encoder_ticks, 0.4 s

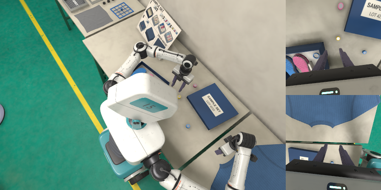R joints 87 62 -64 107 -85 113 -43, 420 -328 189, 1 0 -100, -100 3 -1, 50. L joints 93 32 -81 91 101 -103 77, 455 137 144, -14 -4 -99, 28 -96 0, 51. Torso joints 303. Base. Camera -50 -234 1214, 23 37 -90, 86 -51 1
3038,2757,1325,3260,1084,3334,1557,50,3102,2414,1132,3082,3193,877,2924,51,303,0,0,2048

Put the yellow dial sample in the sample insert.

3030,2760,1328,3264,1081,3331,1557,50,3049,2339,1100,2974,3142,931,2875,47,307,0,0,2048
